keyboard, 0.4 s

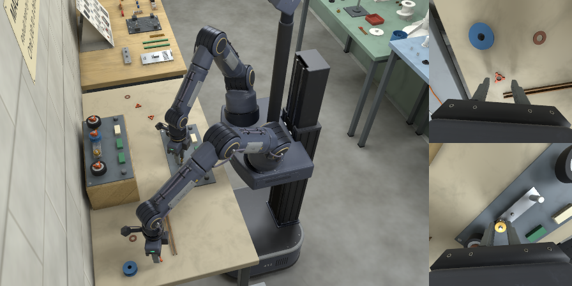R -143 1263 1149, 0 100 0, 39 0 92, 25. L -194 1262 713, 0 100 0, 1 0 100, 48. Camera 1304, 0 71 70, 100 0 0

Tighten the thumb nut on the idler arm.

R> z15
